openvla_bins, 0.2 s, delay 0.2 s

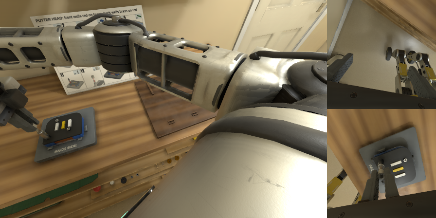R -366 44 368, 0 63 78, -22 -76 62, 12. L -434 221 88, 0 63 78, 77 -50 40, 110. Base. Head -44 51. Camera 431, 0 -63 -78

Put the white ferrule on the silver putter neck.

128 131 131 128 128 128 0 128 128 128 128 128 128 255 128 128 128 128 128
